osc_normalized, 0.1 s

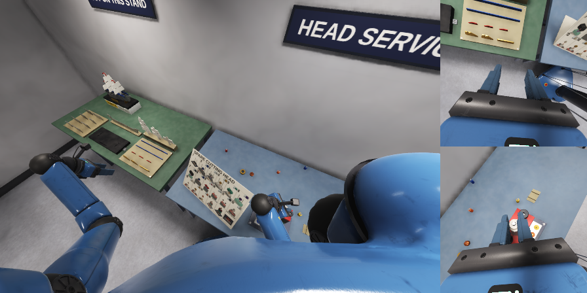R 203 -356 1034, -3 -70 -71, -100 5 0, 19. L 565 444 1096, 32 -28 -90, -68 -74 -1, 51. Base. Camera 102 -18 1744, 58 -14 -80, -24 -97 0

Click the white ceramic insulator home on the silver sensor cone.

[0.000, 0.000, -0.003, 0.000, 0.000, 0.000, 0.99, 0.000, 0.000, 0.000, 0.000, 0.000, 0.000, -0.09, 0.000, 0.000, 0.000]
